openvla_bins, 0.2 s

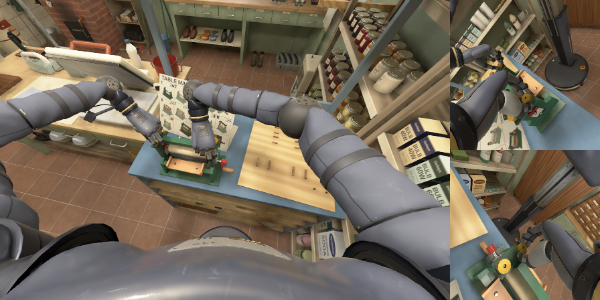R -55 8 611, 0 52 86, 22 84 -50, 17, tips 15 30 124, 24 63 126, 6 62 125, -10 40 62, -21 39 56. L -282 -33 635, 1 52 85, -85 -45 28, 17, tips 15 -33 124, 24 -63 125, 6 -66 125, -10 -40 63, -21 -39 57. Base. Camera 747, 0 -52 -85

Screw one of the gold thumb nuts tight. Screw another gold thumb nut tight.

128 128 128 128 164 187 7 128 128 128 128 128 128 128 128 128 128 128 127 127 128 127 127 128 128 130 163 188 4 128 128 128 128 128 128 128 128 128 128 128 128 128 128 127 128 128 128
